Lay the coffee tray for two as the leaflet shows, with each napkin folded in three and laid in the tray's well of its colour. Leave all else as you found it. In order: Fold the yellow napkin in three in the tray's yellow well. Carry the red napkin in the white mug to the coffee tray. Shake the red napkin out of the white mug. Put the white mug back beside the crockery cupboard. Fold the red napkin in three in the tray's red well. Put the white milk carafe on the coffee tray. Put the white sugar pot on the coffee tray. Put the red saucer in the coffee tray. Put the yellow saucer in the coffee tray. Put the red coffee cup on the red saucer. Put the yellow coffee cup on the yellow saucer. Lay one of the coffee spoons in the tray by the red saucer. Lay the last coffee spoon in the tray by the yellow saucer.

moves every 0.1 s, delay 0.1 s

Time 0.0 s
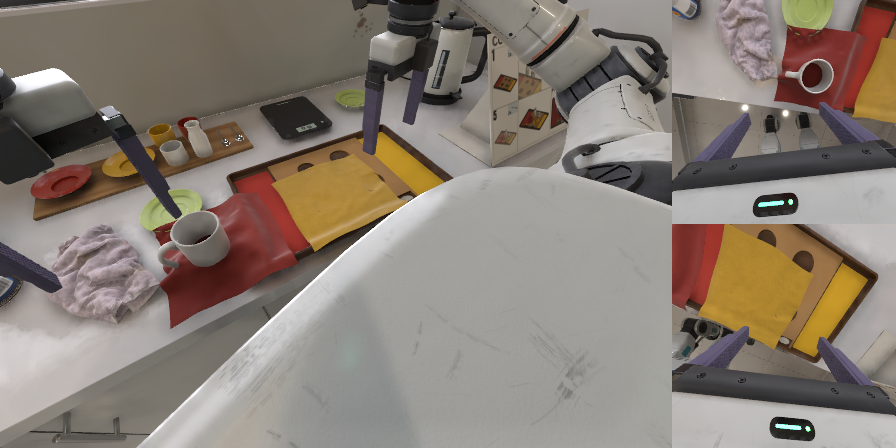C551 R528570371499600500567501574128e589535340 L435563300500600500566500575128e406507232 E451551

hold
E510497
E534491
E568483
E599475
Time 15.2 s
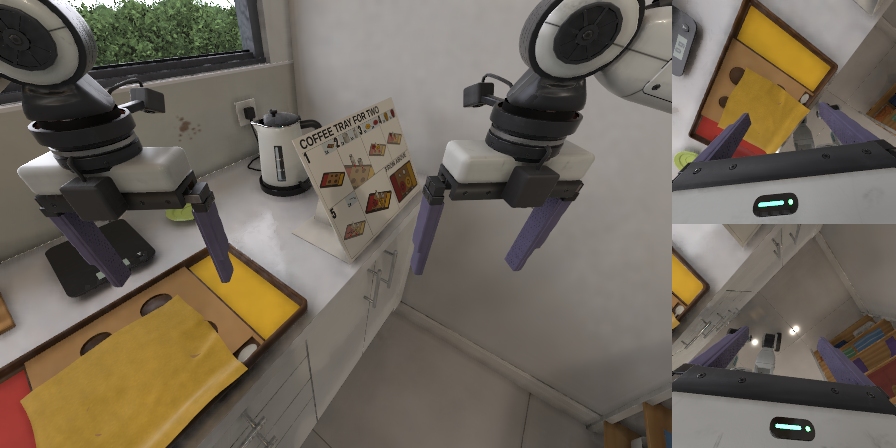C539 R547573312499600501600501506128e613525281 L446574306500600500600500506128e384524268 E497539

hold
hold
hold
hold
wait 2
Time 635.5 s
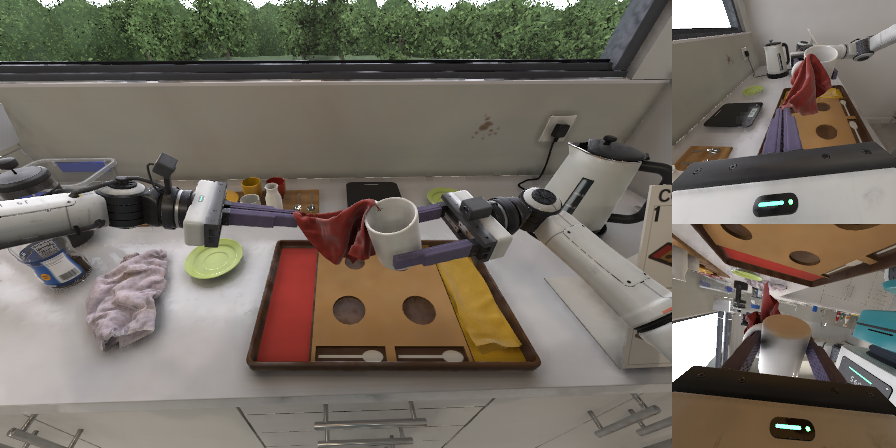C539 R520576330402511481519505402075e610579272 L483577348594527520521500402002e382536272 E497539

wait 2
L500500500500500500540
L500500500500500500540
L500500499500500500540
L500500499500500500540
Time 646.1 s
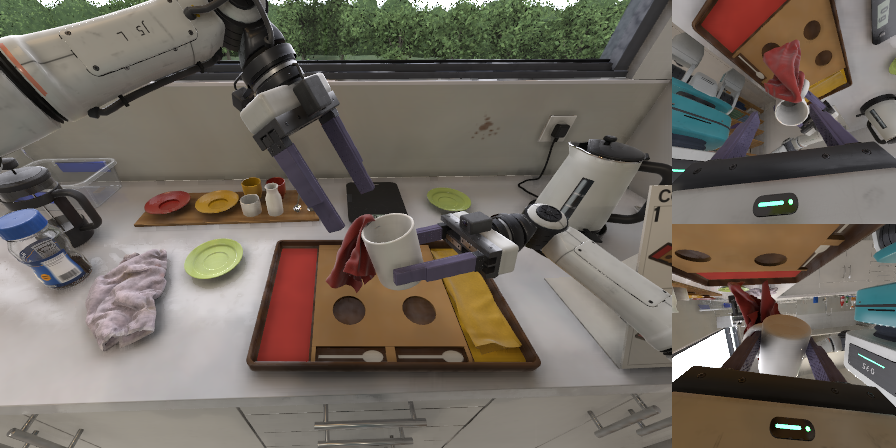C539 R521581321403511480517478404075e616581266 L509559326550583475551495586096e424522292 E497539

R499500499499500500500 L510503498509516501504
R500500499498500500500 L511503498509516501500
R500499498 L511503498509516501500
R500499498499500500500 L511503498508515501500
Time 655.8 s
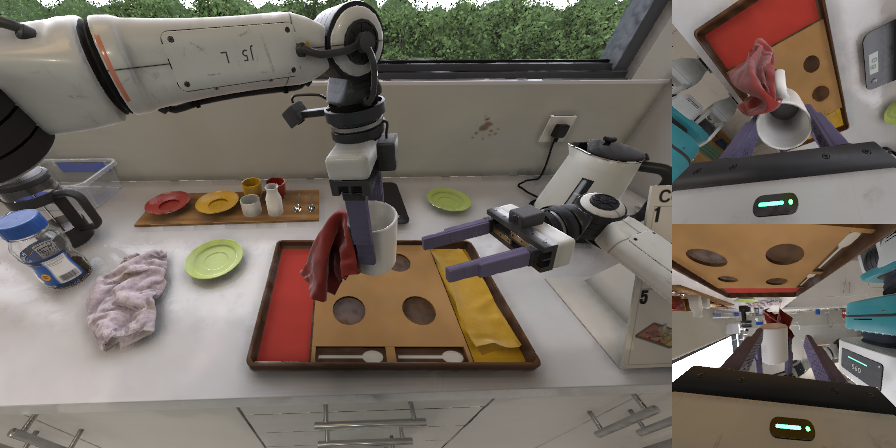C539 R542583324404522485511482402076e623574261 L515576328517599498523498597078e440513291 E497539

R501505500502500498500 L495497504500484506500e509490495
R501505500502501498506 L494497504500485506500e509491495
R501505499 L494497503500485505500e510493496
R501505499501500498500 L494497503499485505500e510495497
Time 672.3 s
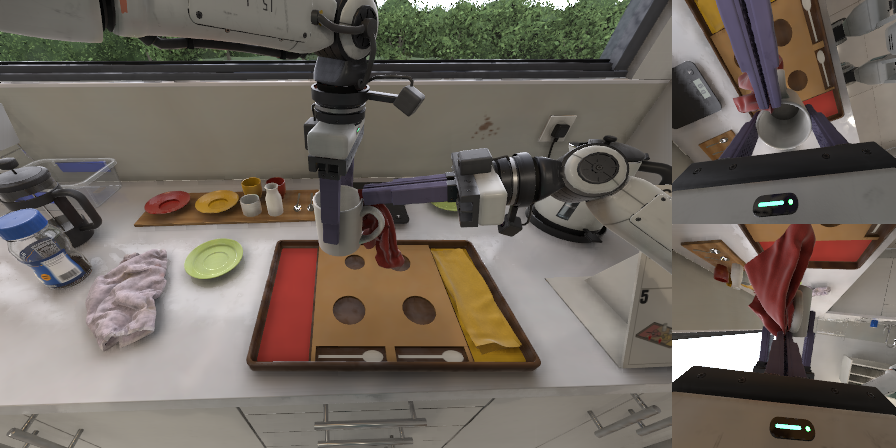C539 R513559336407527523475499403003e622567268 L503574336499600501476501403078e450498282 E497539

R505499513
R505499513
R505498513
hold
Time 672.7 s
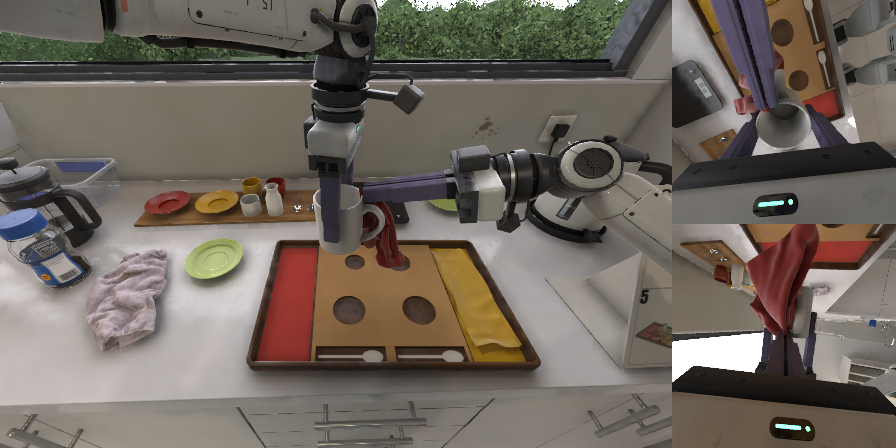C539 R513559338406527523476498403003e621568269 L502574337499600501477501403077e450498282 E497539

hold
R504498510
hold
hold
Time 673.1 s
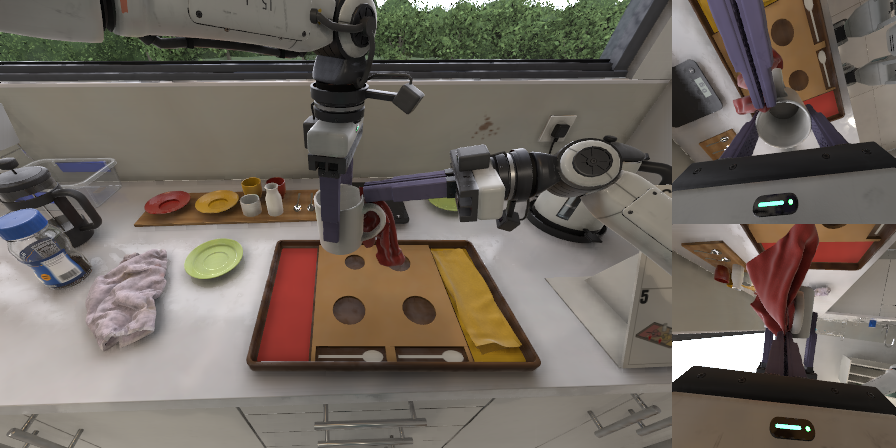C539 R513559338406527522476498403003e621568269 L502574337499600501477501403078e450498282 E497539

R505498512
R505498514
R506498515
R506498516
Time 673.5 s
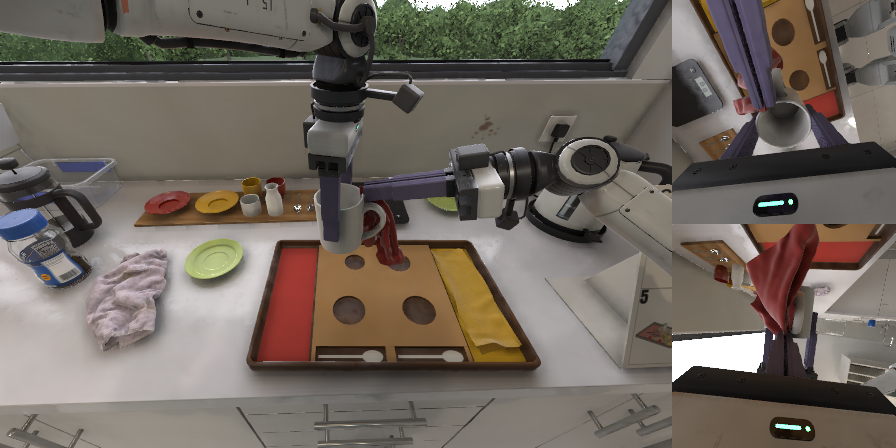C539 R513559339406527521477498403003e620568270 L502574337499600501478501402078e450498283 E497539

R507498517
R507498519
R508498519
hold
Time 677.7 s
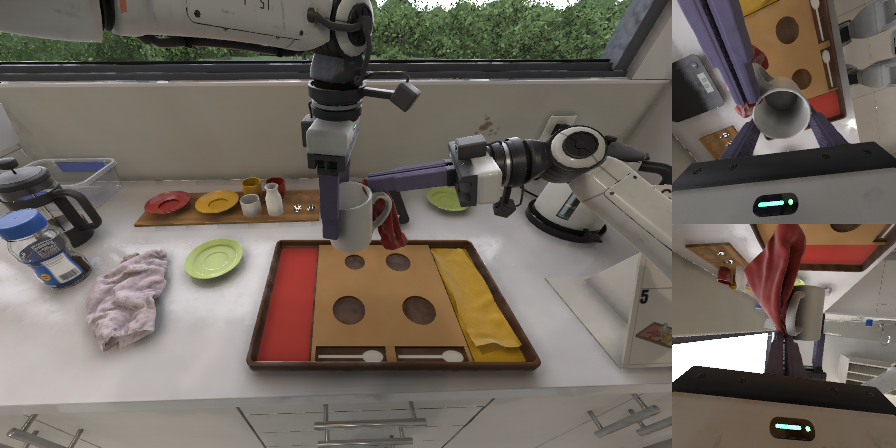C539 R515559344406528519479497402003e617568274 L502574338500600503481502402078e450498283 E497539

hold
hold
hold
hold
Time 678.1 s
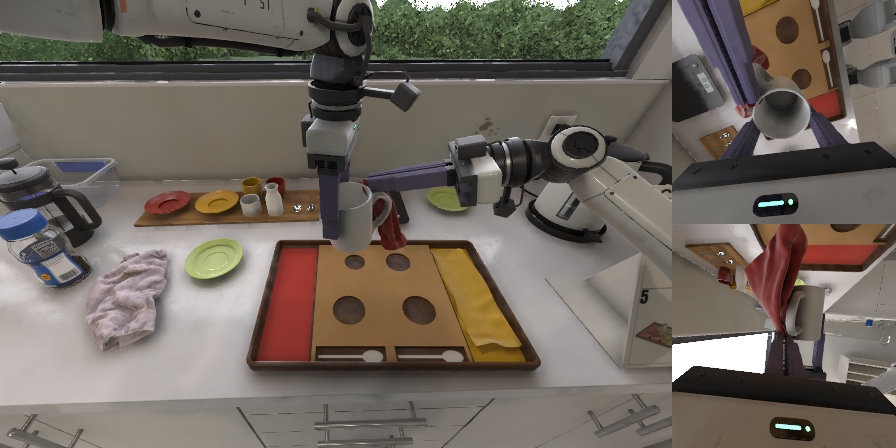C539 R515559344406528519479497402003e617568274 L502574338500600503481502402078e450498283 E497539

hold
hold
hold
hold
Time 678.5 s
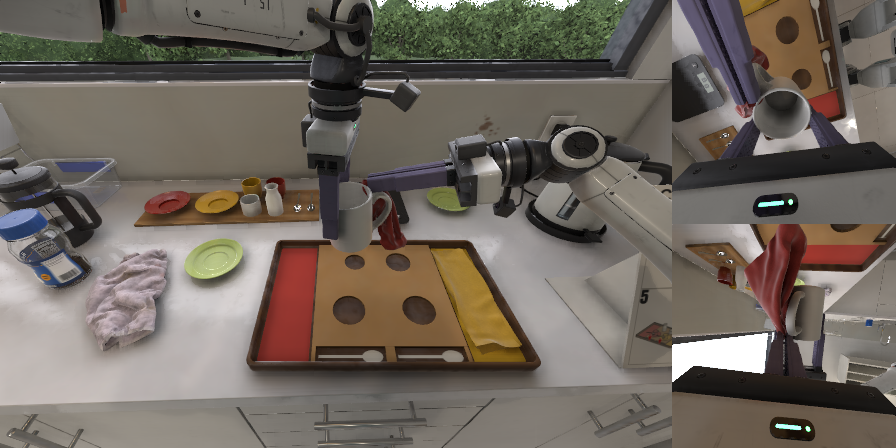C539 R515559345406528519479497402003e617568274 L502574338500600503481502402078e450498283 E497539

hold
R505498515
R504498512
R504497510 L503501487
R503497508
R502498507
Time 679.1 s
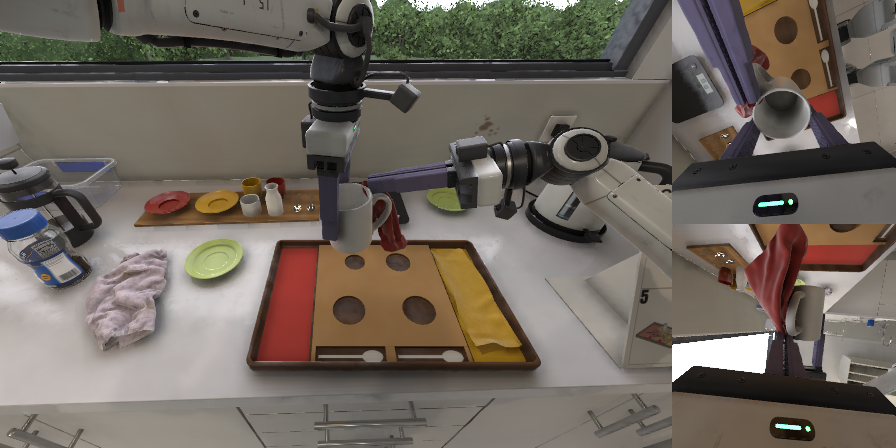C539 R515559344406528521478497403003e619568272 L502574338500600503479502402078e450497282 E497539

R502498505
R501498504 L503501491498505500500
R500498502
R500498501 L503501492
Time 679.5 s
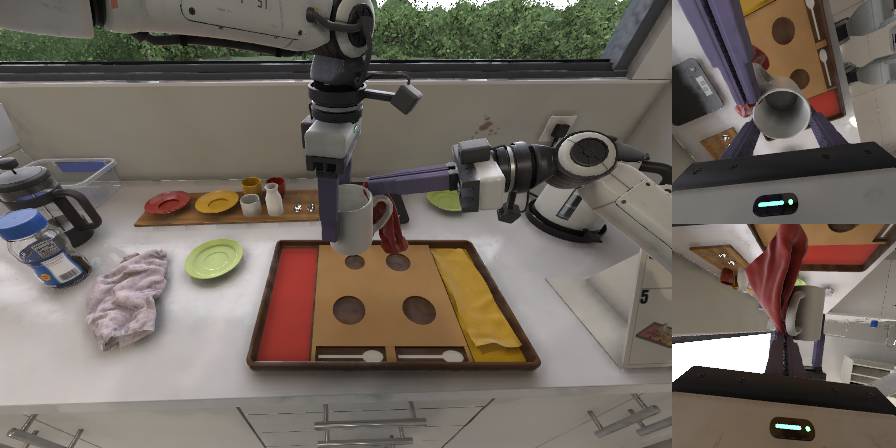C539 R515559342407528523475498403003e620568271 L502574337499600503477502403077e449497282 E497539

R499498499
R498498498
R498498497
hold
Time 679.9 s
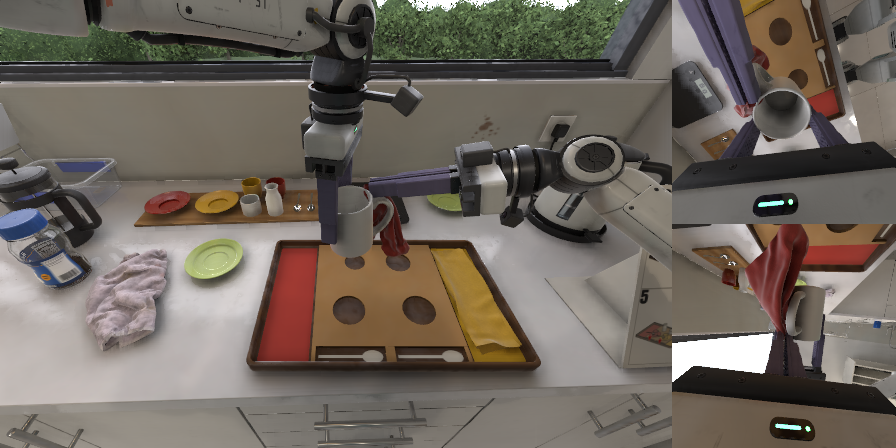C539 R516559341407528525473499404003e621567269 L502574336499600503475502403077e449496282 E497539

R497498499
hold
hold
R498498500
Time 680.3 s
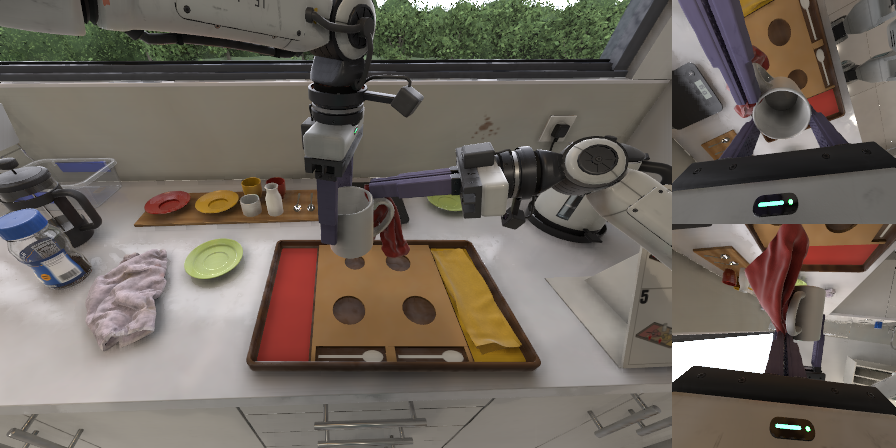C539 R516559341407528526473499404003e622567269 L502574335499600503474502403077e449496282 E497539

R500498500
R501498500
R501499500
R502499501
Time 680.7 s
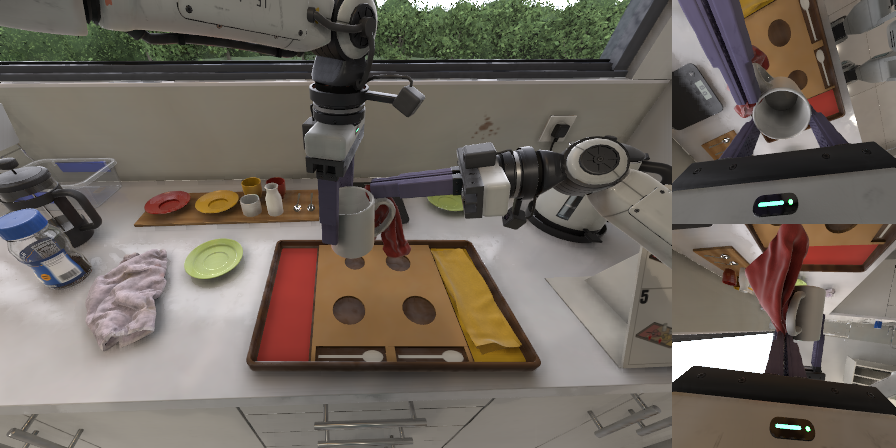C539 R516559341407527525473499404003e622567268 L503574335499600502474502403077e449496282 E497539

R502498501
R502498501
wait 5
R501499501
R501501501 L498503499
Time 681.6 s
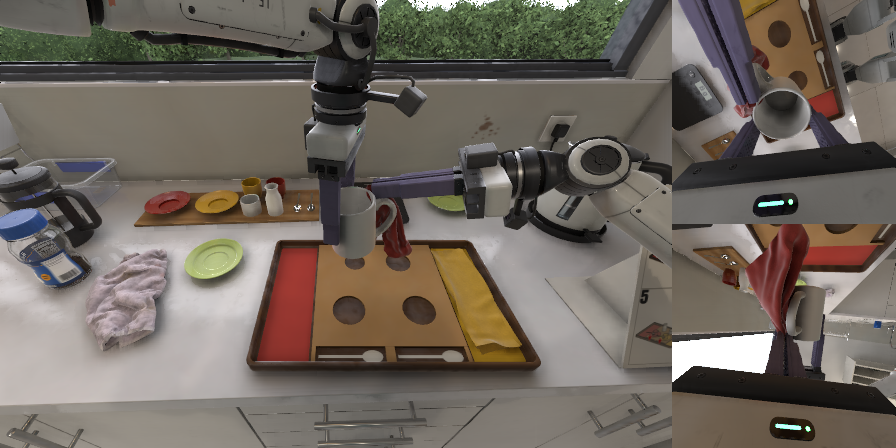C539 R517559340407527525473499404003e622567268 L503574335500600502474502403077e449496282 E497539

R501503502502502500500 L498505499498501501500
R500507502502503501500 L497509500498502501500
R500511502502503501500 L497512500498502501500
R500513502502503501500 L497514500499503501500
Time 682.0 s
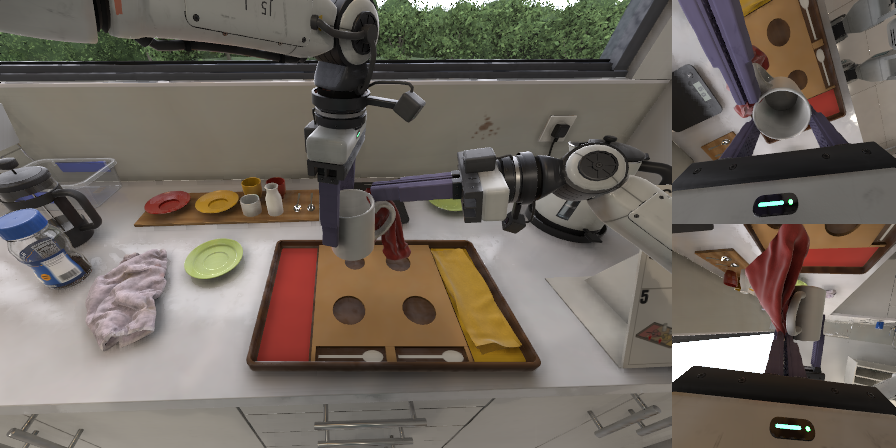C539 R516562341408527527471499404003e623569267 L502577336499600502472501404077e450498283 E497539

R500514502502503501500 L497515500499503501500
R500514502501504501500 L497515500498503501500
R500514502501504501500 L496515500498503501500
R500514502502504502500 L496515500499503501500
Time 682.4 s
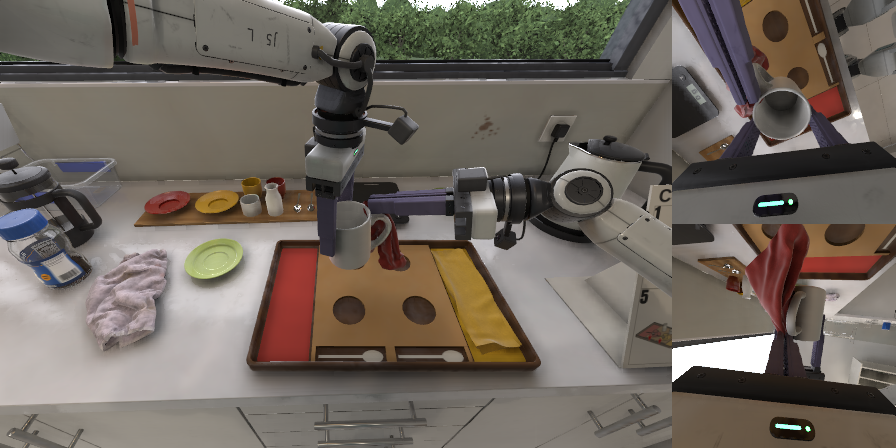C539 R516569341408525531468498405003e623571264 L501583336497600502468501405077e450501285 E497539

R500514502502504502500 L497515500499503502500e496513508
R500514503501504501500 L497515500499503501500
R500514503501504501500 L497515500499503501500
R500514503501504501500e502502494 L496515500499503501500
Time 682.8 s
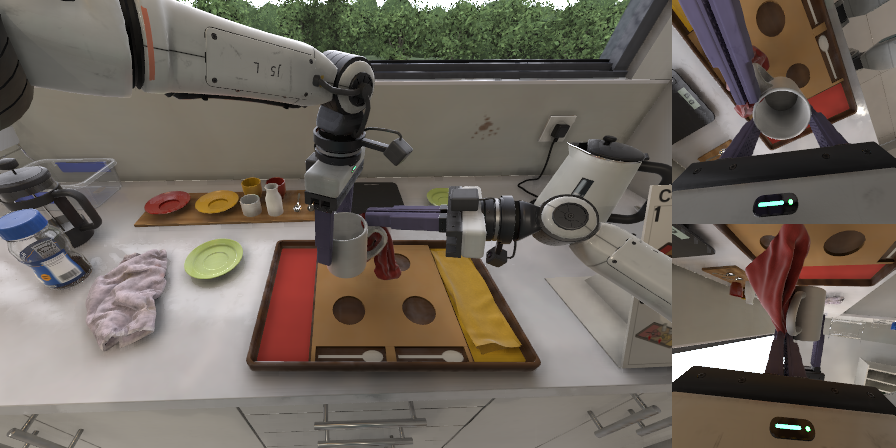C539 R515576341409523535464498407003e623574261 L500589337496600502465500406077e448505287 E497539

R500513503501504501500 L497514499499504501500
R500513504501504501500 L497514500499504501500
R500514504502505501500 L497515500499504501500
R501514504502505501500 L497515499499504502500
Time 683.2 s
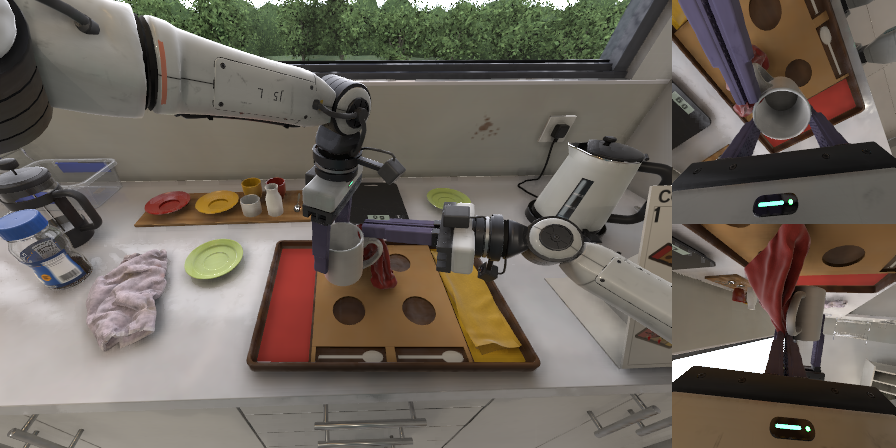C539 R514582341410522538460497408003e623576259 L499596338494600502460500408077e449508289 E497539

R501514504501504501500 L497515499499503502500
R501513504501504501500 L497514499499503501500
R501512504501505501500 L497513499499504501500e498511504
R501509504 L497510498e497511504
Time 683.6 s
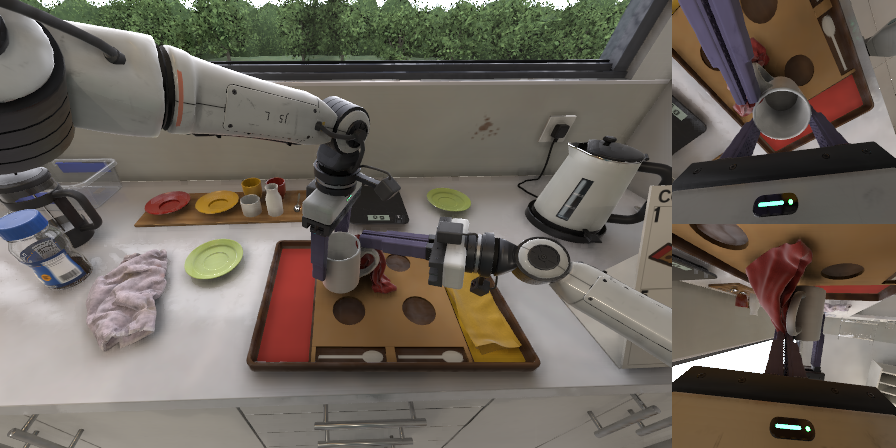C539 R514589342411520542457496410003e623580257 L498602339493600502457499410077e449512290 E497539

R502505504502503500500 L498506498499502501500e497508504
L499503498
hold
hold
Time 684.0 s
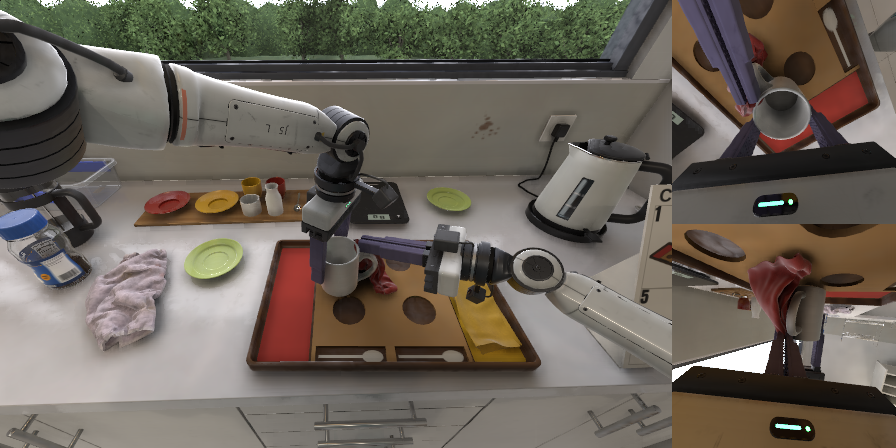C539 R512588343412520544455496411003e621578257 L497602340492600503455499411077e447511292 E497539

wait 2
R502500503 L499501497
R502501502 L499503497
R501502501 L499504497
R501502501
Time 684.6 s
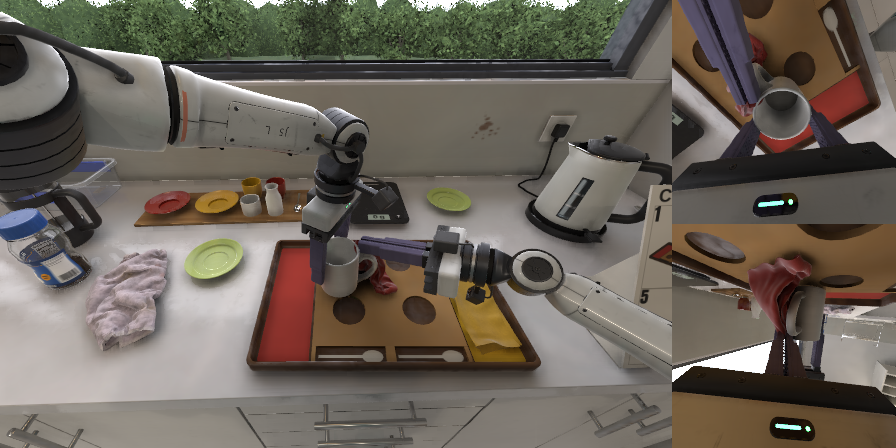C539 R512589342412520544454496411003e621578257 L497602340492600503455499411077e447512293 E497539

R500501501 L498503498
R500502501 L499503498
R500502500 L499503498
R500502500 L499504498
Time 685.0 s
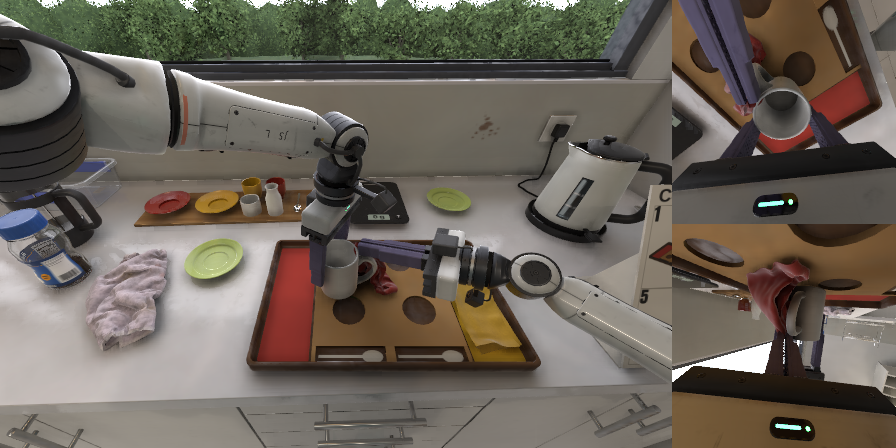C539 R512590342413520545454496411003e621579256 L496603340492600503454499411077e447512293 E497539

R500502500
hold
hold
L500499500500500500500
hold
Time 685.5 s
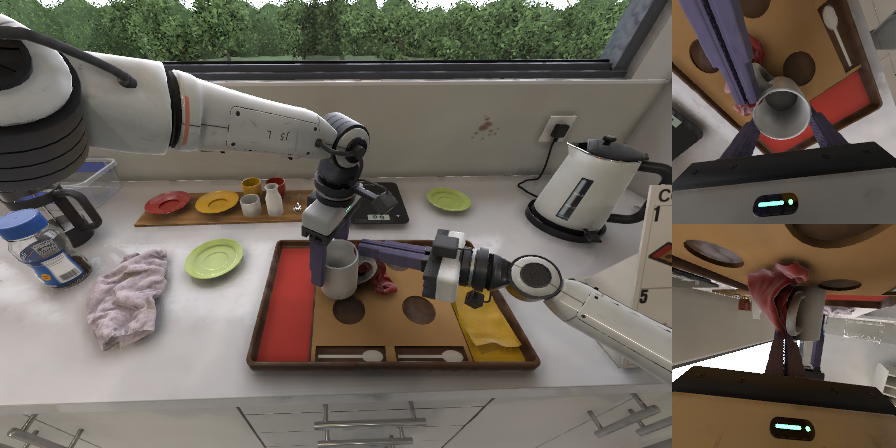C539 R513590341413519545453497412003e621579254 L497603339492600503453499412077e447511292 E497539

hold
hold
L500500500499500500514
hold
hold
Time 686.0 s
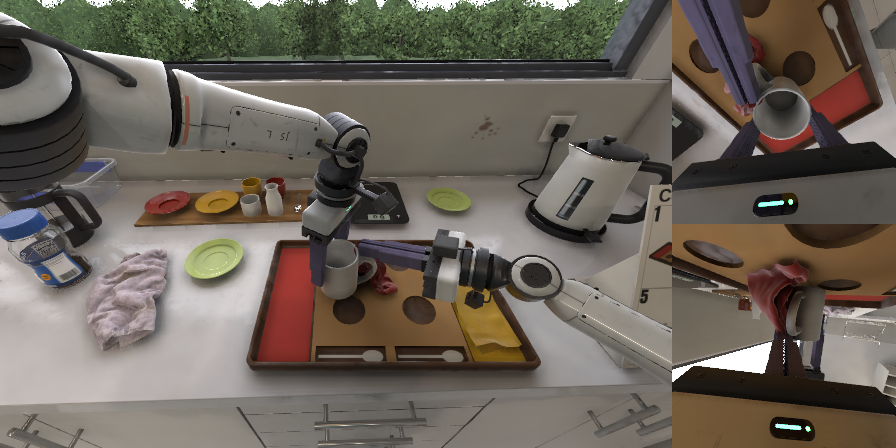C539 R512588343412519544454496411003e621577258 L496601341491600503454499411077e447509293 E497539

hold
hold
hold
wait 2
L500500499
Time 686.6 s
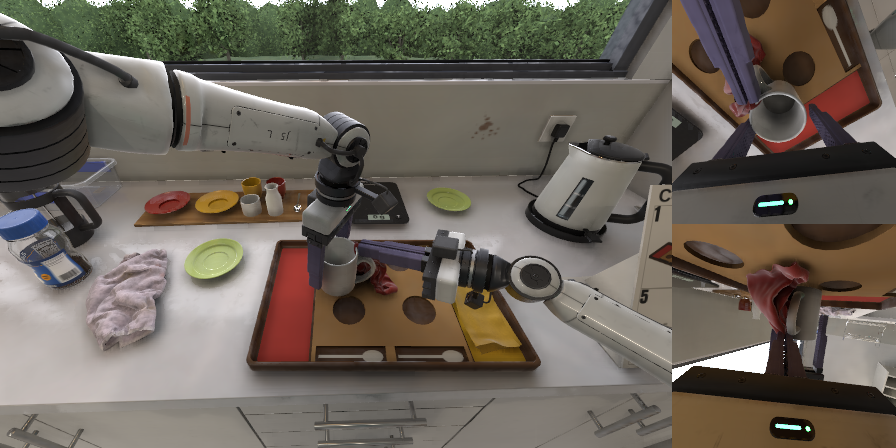C539 R512588343413519545454497411002e621577258 L496601341491600503454499411092e447510293 E497539

L500497498499499499500
L500490498
R500501501 L501482499499500500500
R500501501500501500500 L502476499
L505474498
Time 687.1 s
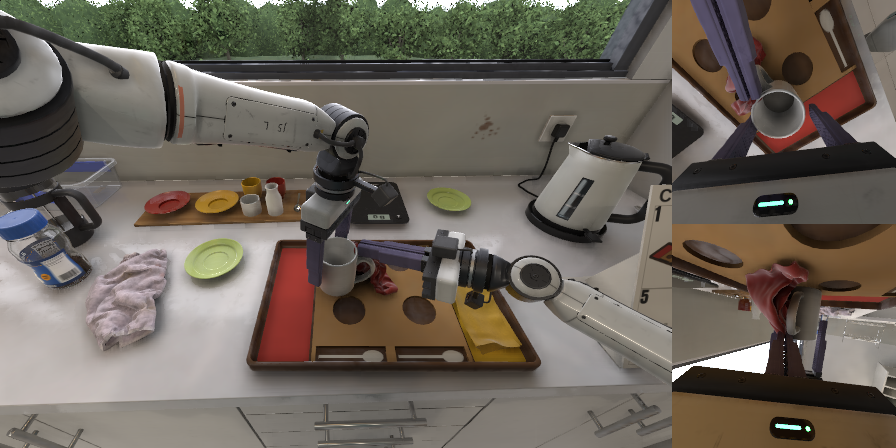C539 R512590342413520545454497411002e621579256 L496598340492600501455497411092e447510292 E497539

L503474499
L503476499500500499470
L506483497499498496500
L508491495499496494460
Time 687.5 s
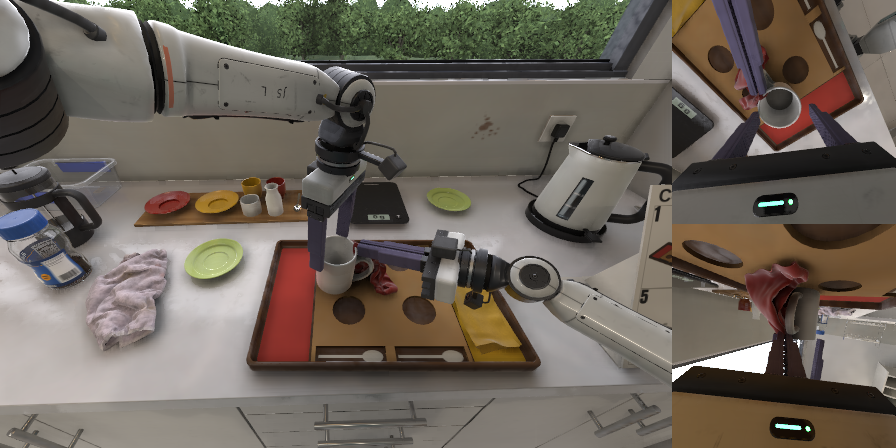C539 R512588343413519545454497411002e621576258 L498585340493600501455498411091e447503291 E497539

L508496496499496495460
L505498497499497496478
L503500499
hold
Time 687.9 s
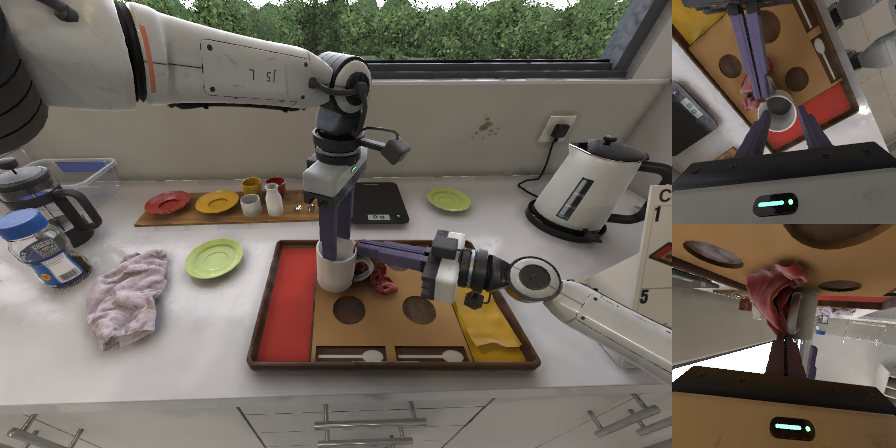C539 R513590341413519546452497412002e621578254 L502586336500600499459500409051e445505289 E497539

hold
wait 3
L500500500499500500466
hold
L500500500500500500500
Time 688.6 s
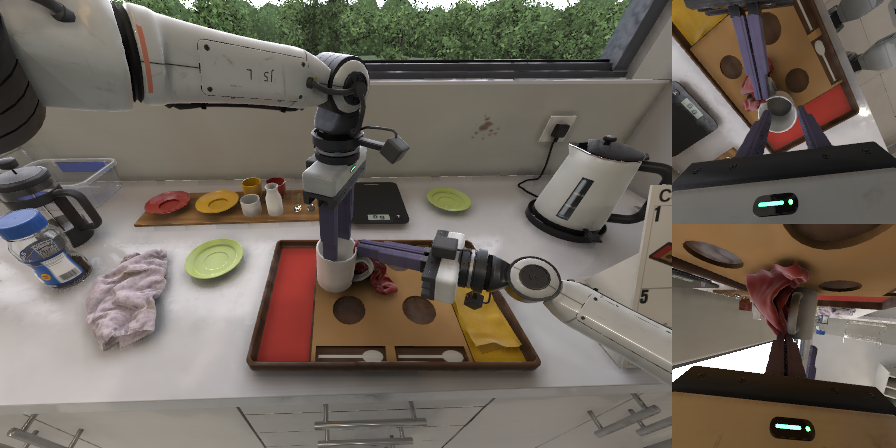C539 R512588343413519545454497412002e621576258 L501584338500600499460499408050e445503291 E497539

L500500500
hold
hold
hold
hold
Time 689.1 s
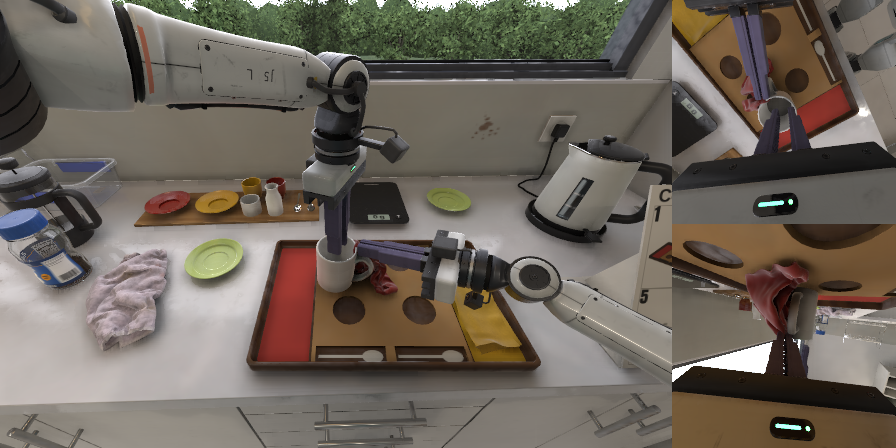C539 R512588343413519545454497411002e621576258 L501584338500600499460499408016e445503291 E497539

L500502502500502500500
L500504505501505500500
L500507508501509500500
L500511509501511500500
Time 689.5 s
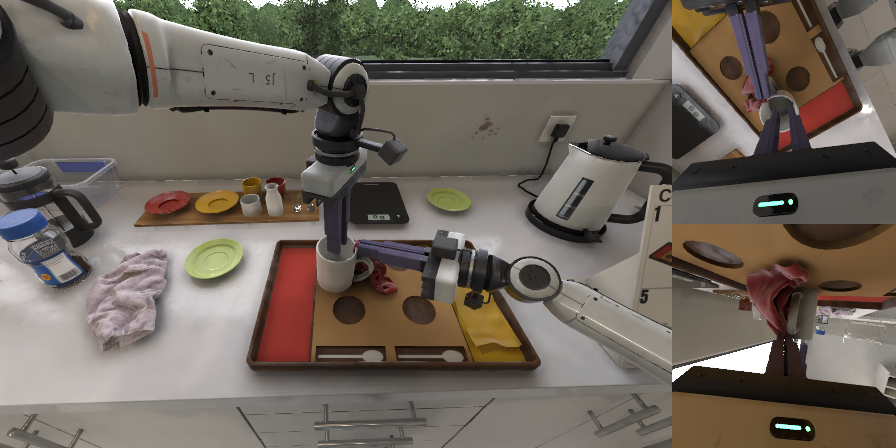C539 R512588343413519545454497411002e621576258 L501585340500600500453500412016e445505292 E497539

L500516506501508500500
L500518503
L500519501
L500520500
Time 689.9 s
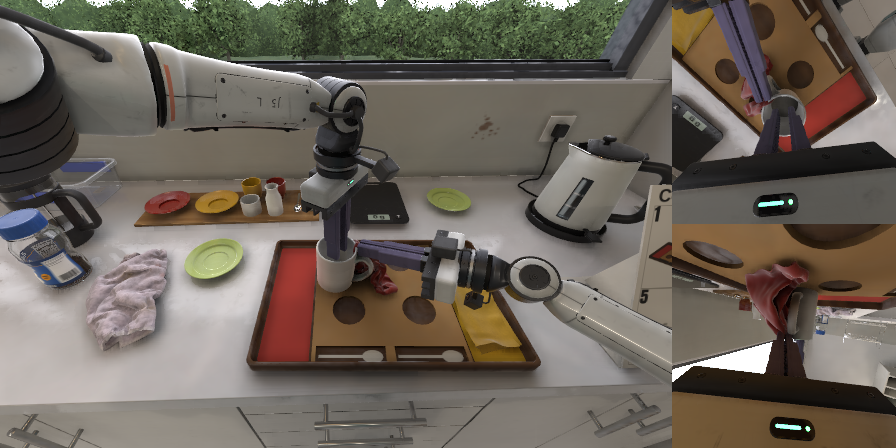C539 R512588343413519545454497411002e621576258 L501593342500600500447501415016e446509293 E497539

L500521500
L500520501
L500519500
L500518500
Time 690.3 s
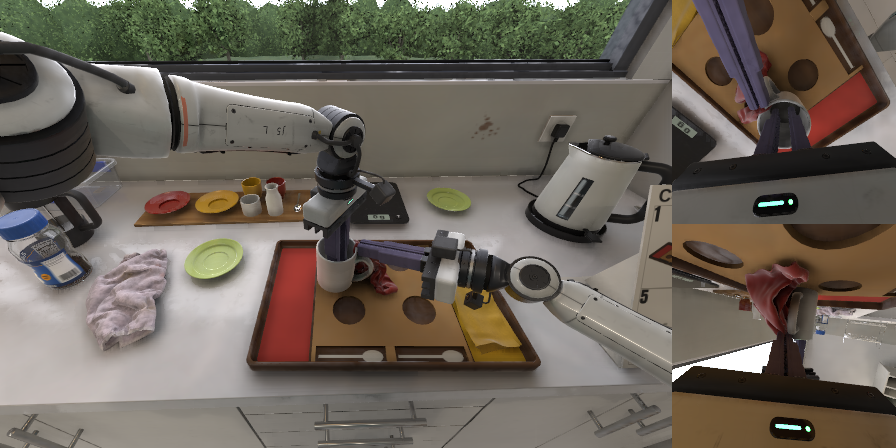C539 R512588343413519545454497411002e621576258 L501602342500600500447501415016e446513295 E497539

L500513500
L500508500
L500504500
hold
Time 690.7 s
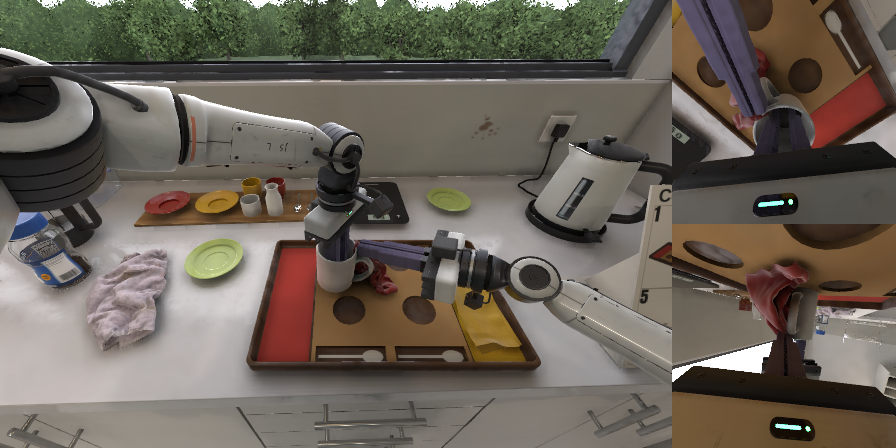C539 R512588343413519545454497411002e621576258 L501606342500600501447501415016e446515295 E497539

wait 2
L500499500500500500540
L500499500500500500540
L500500500500500500540
L500500500500500500540
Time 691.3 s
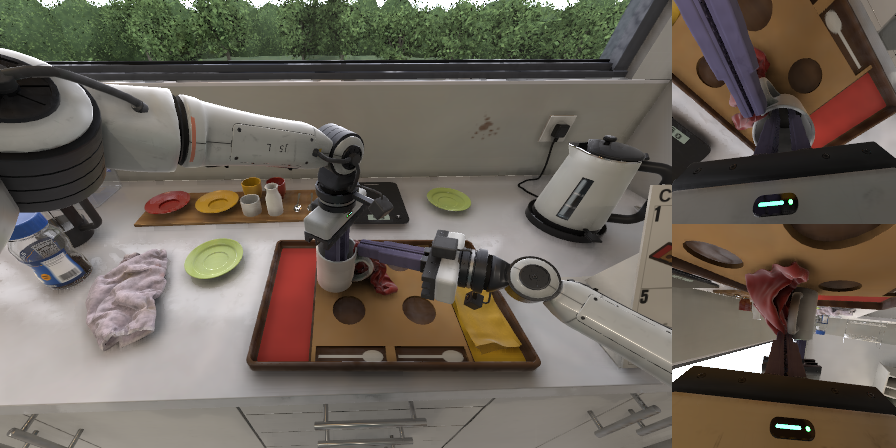C539 R512588343413519545454497411002e621576258 L501606342500600501447501415030e446515295 E497539

L500500500500500500539
L501500499
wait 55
R500499500 L501498499
R500497500 L501496499
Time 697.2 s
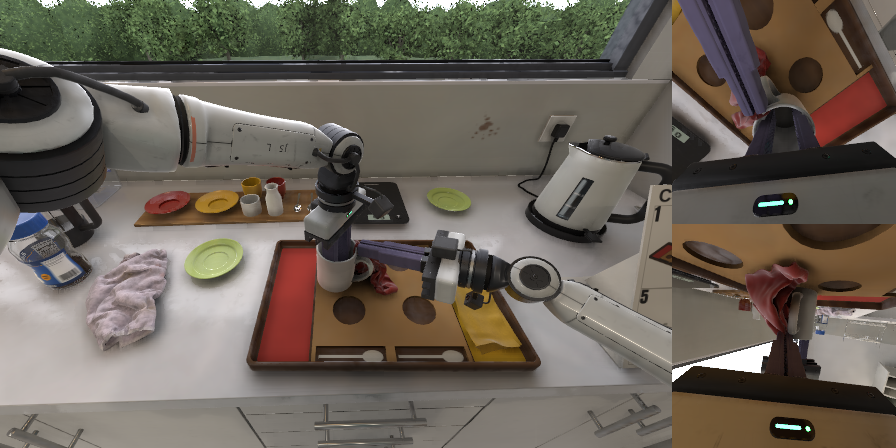C539 R512588343413520545454497411002e621576258 L501606342500600501448501415031e446515295 E497539

R500495500 L501495499
R500494501 L500494499
R500494501 L500494500
R500495501 L501494500
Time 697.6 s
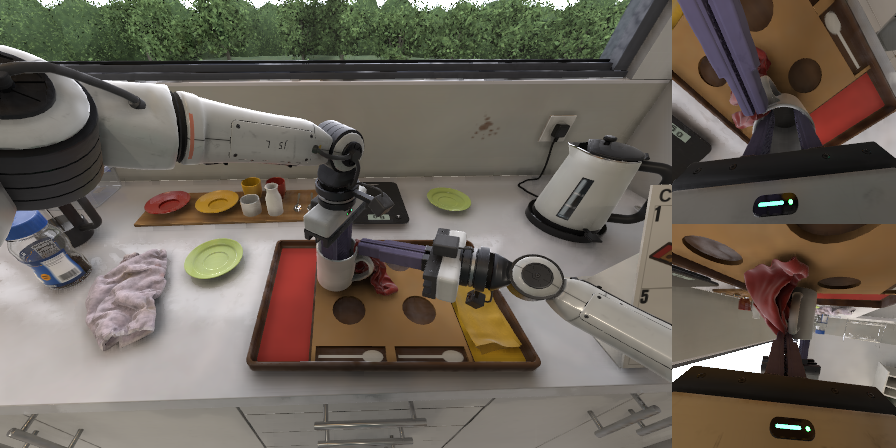C539 R512589342413520545453497412002e622577256 L501606341500600501447501415036e446516294 E497539

R500495501 L501495499
R500495501 L500495499
hold
hold
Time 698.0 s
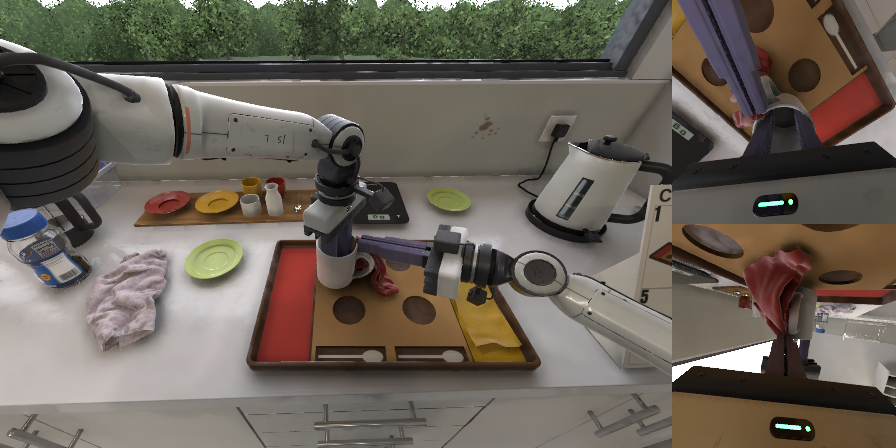C539 R512587342413520545453497412002e622576257 L501604341500600501447501415036e445516294 E497539

hold
R501499501 L500499499
R503499501 L498499499
R504499502
L496499500
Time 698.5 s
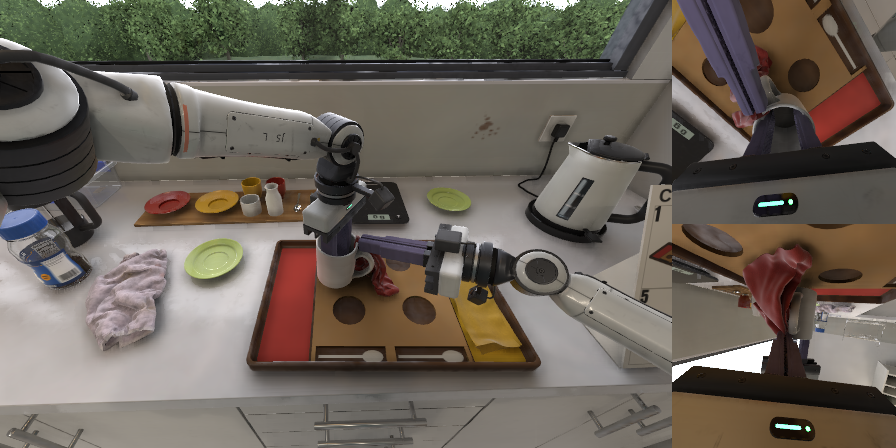C539 R512587342413520545454497411002e622577257 L501604341501600501447501415032e445515294 E497539

R505500503 L495500500
R506500503 L495500499
R507500503 L494500499
R508500504 L493500500
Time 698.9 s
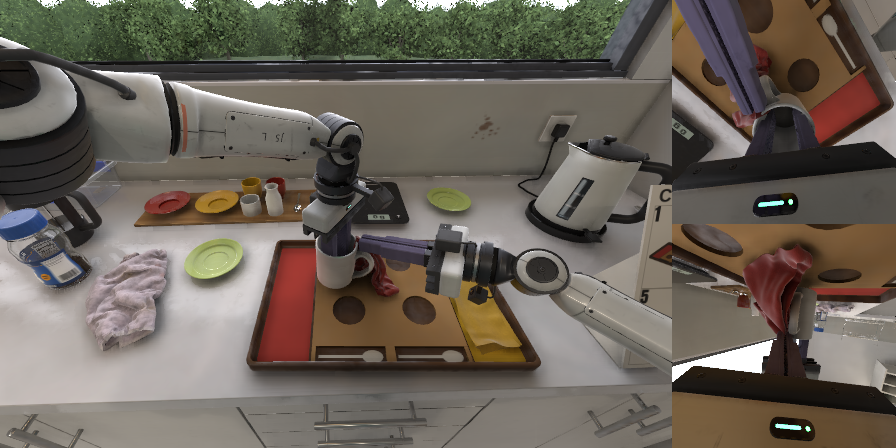C539 R512587341412519544455496411002e622577256 L501604341501600501447501415032e445515294 E497539

hold
hold
R509500504 L492500500
R510500504
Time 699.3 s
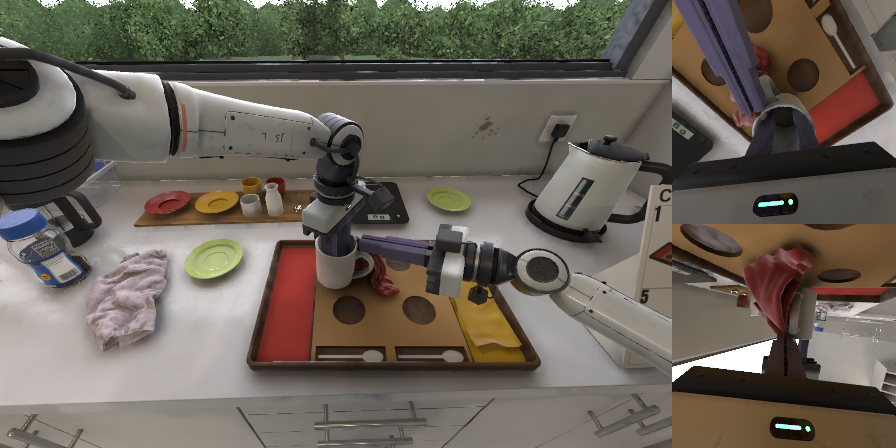C539 R512587341412519544455496411002e622577256 L501604341500600501447501415032e445515294 E497539

R511500505 L491499501
R512499505 L490499501
R513500506 L489500501
R514500506 L488500501
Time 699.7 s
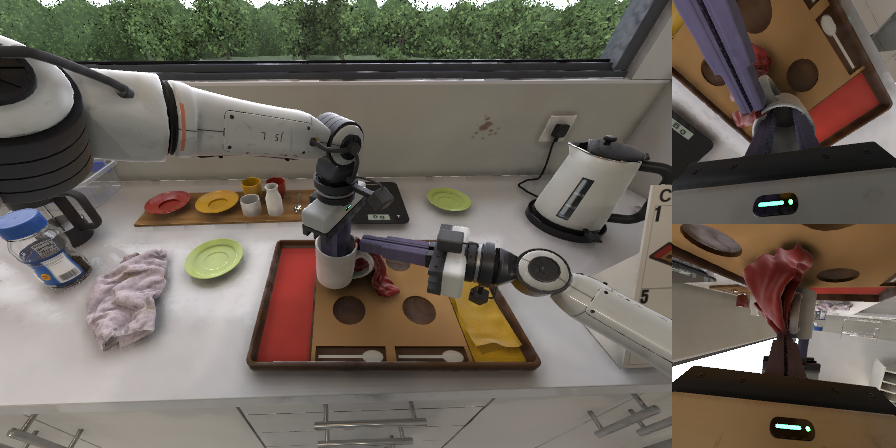C539 R513586341412519543455495411002e622578256 L501604340500600501447501415032e445515294 E497539

R515501506 L487500501
L486500501
R515501507
hold
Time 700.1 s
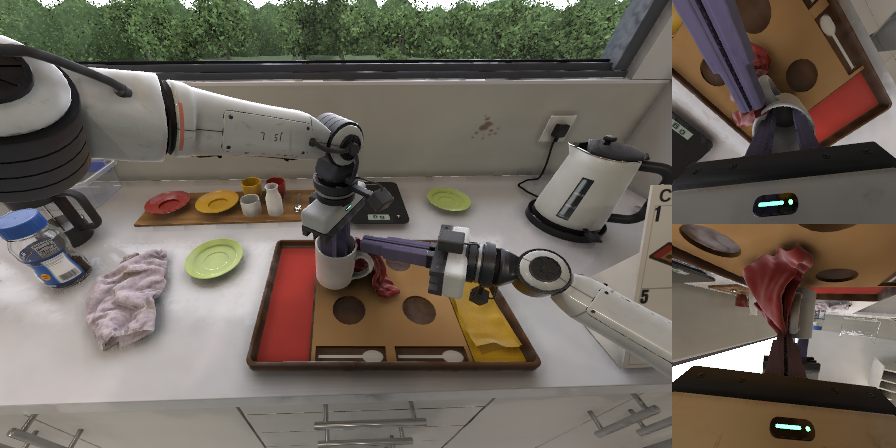C539 R513587341411518542456495410002e621578256 L500604340500600501447501415032e445515294 E497539

hold
R517500507 L485500501
R518500507
R518500508 L484500502
R519501509 L483500502
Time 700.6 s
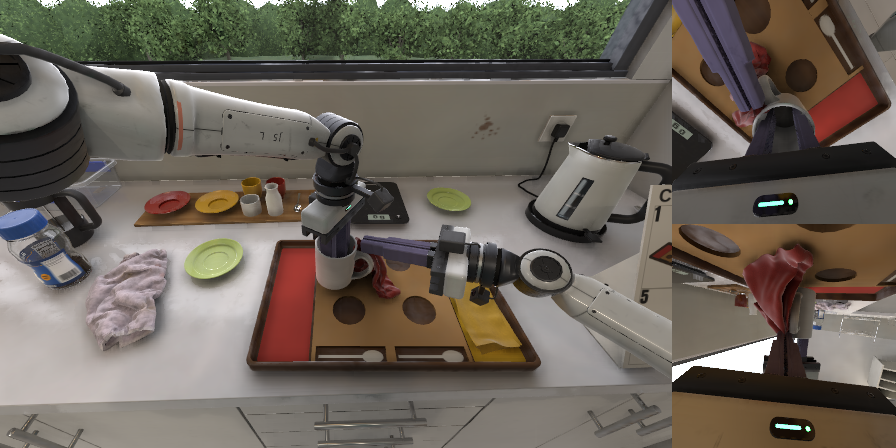C539 R513586340411518542456495410002e622578255 L500604340500600501447501415032e444514294 E497539

R520501509 L481501502
R521501509 L481501502
R522500510 L480500502
hold
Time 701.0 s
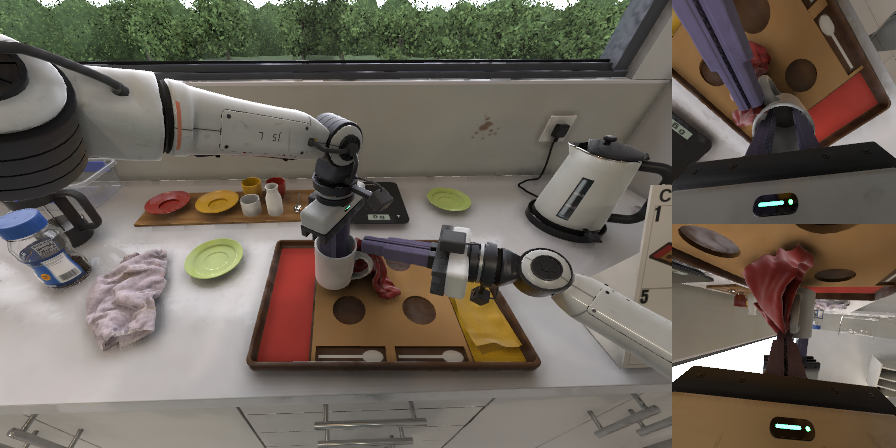C539 R513586340411518541457494410002e621579255 L500604340500600501447501415032e444514294 E497539

R523500511 L480501502
R523501511
hold
hold
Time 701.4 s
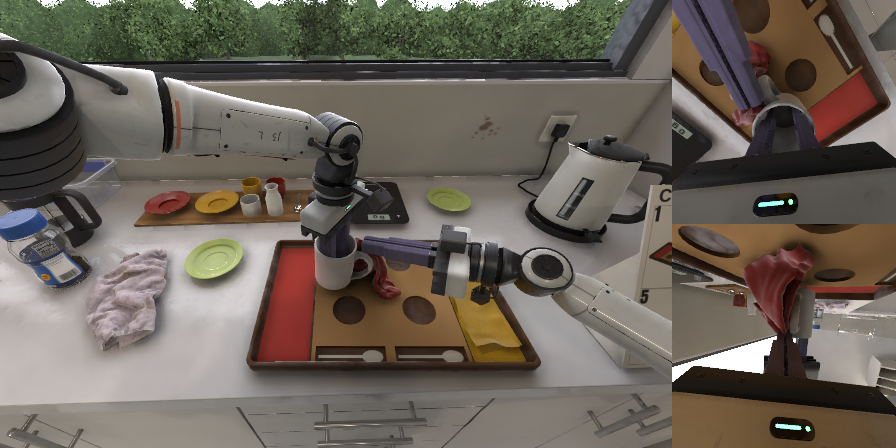C539 R513586340410518541458494410002e621579255 L500604340500600501447501415032e444514294 E497539

hold
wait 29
R523500511 L479501502
R524500511 L478501502
R525500511 L477501502
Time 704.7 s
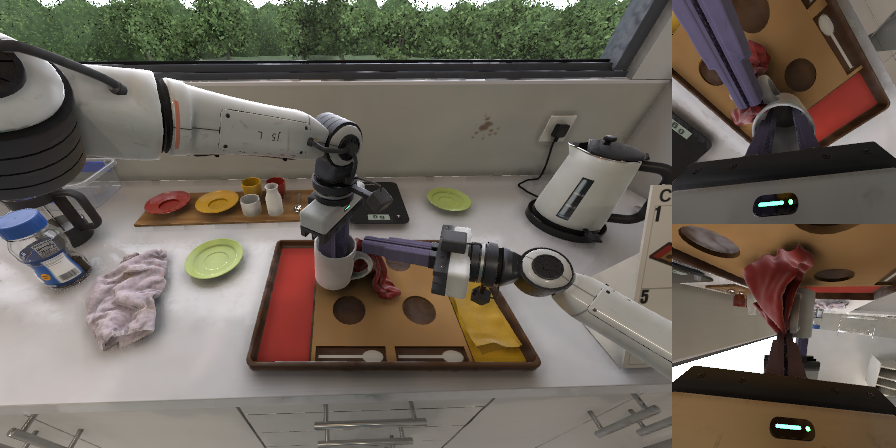C539 R513586340410518541458494409002e621579255 L500604340500600501447501415031e444514294 E497539

R526500512
L477501503
R525500512 L478501502
L478502502
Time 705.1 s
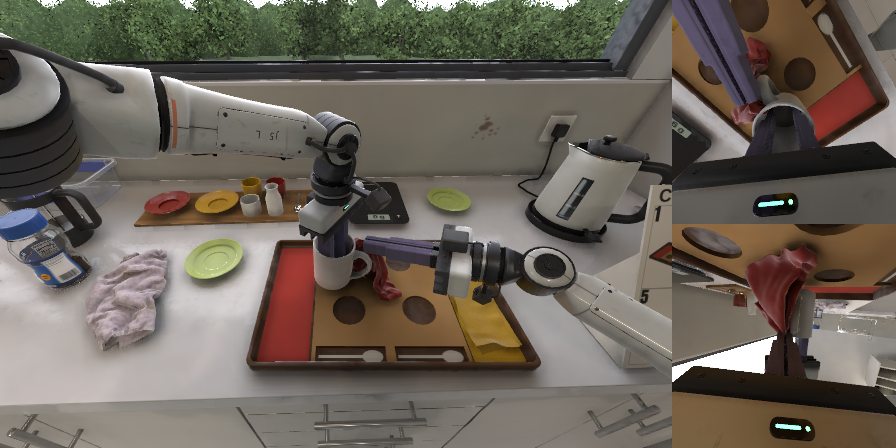C539 R514586340410518540458494409002e621579255 L499604340500600501447501415031e443514294 E497539

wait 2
R525501512
R526501512 L477502502
R527501512
L476501502
